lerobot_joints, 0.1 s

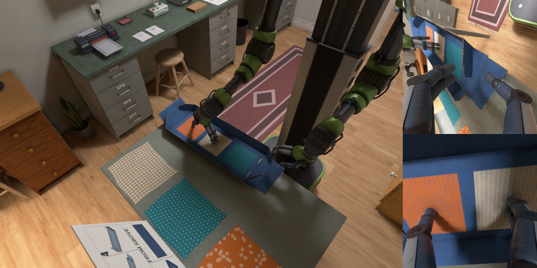R joints -4 8 70 -40 -80 -83, 504 -263 16, 1 0 -100, -8 100 0, 126, tips 0 -75 146, 12 74 146, -12 74 146. L joints -1 -12 98 6 -84 -72, 410 109 69, 22 -69 -69, -21 66 -73, 52, tips 0 35 145, 12 -34 147, -12 -34 147. Torso joints 788. Base. Camera 1009 341 950, -40 -50 -77, -72 69 -7
{"right_j1.pos": -3.7, "right_j2.pos": 8.0, "right_j3.pos": 70.5, "right_j4.pos": -40.5, "right_j5.pos": -80.3, "right_j6.pos": -83.0, "right_grip.pos": 100, "right_thumb_x.pos": 0.0, "right_thumb_y.pos": -75.4, "right_thumb_z.pos": 145.6, "right_index_x.pos": 11.5, "right_index_y.pos": 73.6, "right_index_z.pos": 146.2, "right_middle_x.pos": -11.5, "right_middle_y.pos": 73.7, "right_middle_z.pos": 146.5, "left_j1.pos": -0.8, "left_j2.pos": -12.1, "left_j3.pos": 98.0, "left_j4.pos": 6.3, "left_j5.pos": -84.0, "left_j6.pos": -72.4, "left_grip.pos": 42, "left_thumb_x.pos": 0.0, "left_thumb_y.pos": 35.2, "left_thumb_z.pos": 145.3, "left_index_x.pos": 11.5, "left_index_y.pos": -34.3, "left_index_z.pos": 146.6, "left_middle_x.pos": -11.5, "left_middle_y.pos": -34.3, "left_middle_z.pos": 146.9, "t1.pos": 788.1, "forward.pos": 0.0, "left.pos": 0.0, "turn_left.pos": 0.0}

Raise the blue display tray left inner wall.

{"right_j1.pos": -3.7, "right_j2.pos": 8.4, "right_j3.pos": 68.6, "right_j4.pos": -40.7, "right_j5.pos": -79.4, "right_j6.pos": -82.1, "right_grip.pos": 93, "right_thumb_x.pos": 0.0, "right_thumb_y.pos": -67.0, "right_thumb_z.pos": 148.9, "right_index_x.pos": 11.5, "right_index_y.pos": 65.3, "right_index_z.pos": 148.6, "right_middle_x.pos": -11.5, "right_middle_y.pos": 67.2, "right_middle_z.pos": 149.0, "left_j1.pos": 8.7, "left_j2.pos": -13.6, "left_j3.pos": 96.4, "left_j4.pos": 11.6, "left_j5.pos": -80.6, "left_j6.pos": -81.6, "left_grip.pos": 42, "left_thumb_x.pos": 0.0, "left_thumb_y.pos": 35.0, "left_thumb_z.pos": 145.6, "left_index_x.pos": 11.5, "left_index_y.pos": -34.6, "left_index_z.pos": 146.6, "left_middle_x.pos": -11.5, "left_middle_y.pos": -34.7, "left_middle_z.pos": 146.9, "t1.pos": 787.4, "forward.pos": -0.2, "left.pos": 0.1, "turn_left.pos": 0.0}
